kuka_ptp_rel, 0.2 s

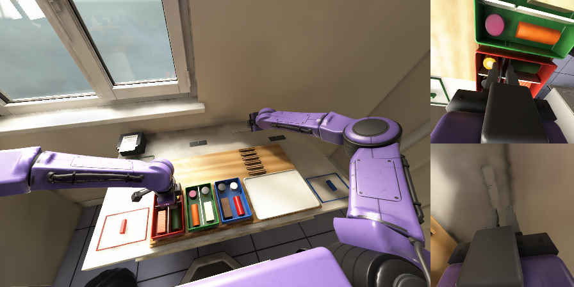R joints 109 44 45 76 -97 -30 -32, 729 -346 102, 71 -1 -71, 71 0 71, 20. L joints 122 30 49 125 -60 -66 9, 373 99 68, 0 0 -100, -100 0 0, 20. Torso joints 720. Base. Camera 128 -16 636, 67 -14 -73, -21 -98 0

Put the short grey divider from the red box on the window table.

R: PTP_REL {A1 3.06, A2 2.05, A3 -1.32, A4 6.36, A5 -2.60, A6 -3.25, A7 5.05}
R: GRIP(59.9)
L: PTP_REL {A1 0.12, A2 0.04, A3 0.05, A4 0.06, A5 0.17, A6 -0.08, A7 -0.01}
L: GRIP(0.0)
